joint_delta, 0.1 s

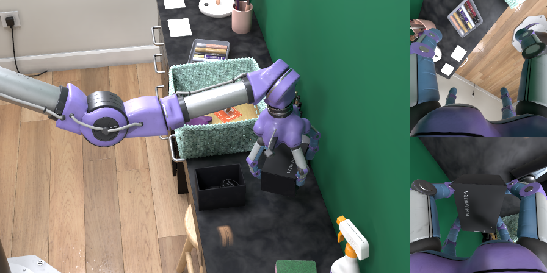R joints 50 22 46 48 -110 -65, 742 -531 134, 13 -7 -99, 8 99 -5, 114, tips 0 -69 178, 68 6 178, 7 65 178, -65 -6 178. L joints 73 -6 38 56 -145 126, 785 180 338, 0 0 -100, -45 -89 0, 195, tips 0 110 179, 110 0 179, 0 -110 179, -110 0 179. Camera -45 -1481 1367, 37 63 -68, 86 -50 0

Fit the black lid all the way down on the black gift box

R455501608562385735485t500517497i471477493m481476494r525523493 L499500502500499501500
